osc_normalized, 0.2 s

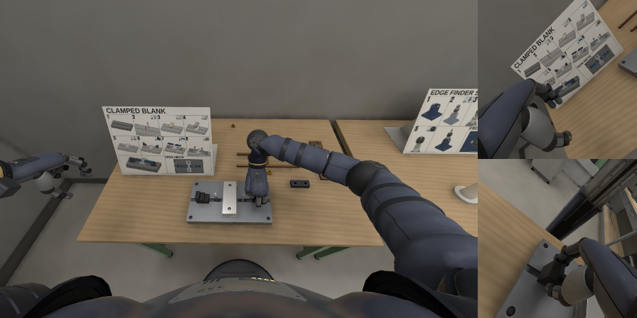R 397 -82 73, -1 -1 -100, -100 2 1, 26, tips 16 26 124, 23 67 125, 6 67 125, -10 42 56, -22 41 51. L 351 430 272, 0 0 -100, -98 18 0, 49, tips 15 -15 124, 24 -78 125, 6 -79 125, -10 -40 66, -21 -39 60. Base. Camera 124 -1 680, 59 -1 -80, -1 -100 0

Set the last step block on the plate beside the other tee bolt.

[-0.003, -0.001, -0.016, 0.007, 0.000, 0.001, 0.77, 0.000, 0.000, 0.000, 0.000, 0.000, 0.000, 0.000, 0.000, 0.000, 0.000, 0.000, 0.000, 0.000, 0.000, 0.000, 0.000, 0.000, 0.000, 0.000, 0.000, 0.000, -0.02, 0.000, 0.000, 0.000, 0.000, 0.000, 0.000, 0.000, 0.000, 0.000, 0.000, 0.000, 0.000, 0.000, 0.000, 0.000, 0.000, 0.000, 0.000]
